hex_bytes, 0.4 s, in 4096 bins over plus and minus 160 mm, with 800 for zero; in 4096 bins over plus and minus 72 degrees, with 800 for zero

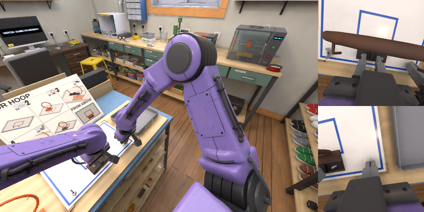R -178 559 389, -24 96 17, 56 0 83, 3. L -265 535 276, -24 96 16, 56 1 83, 27. Base. Camera 605, 0 64 77, 100 0 0

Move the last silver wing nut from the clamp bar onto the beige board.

802807806800800800FFF80381480A800800800B65800800800
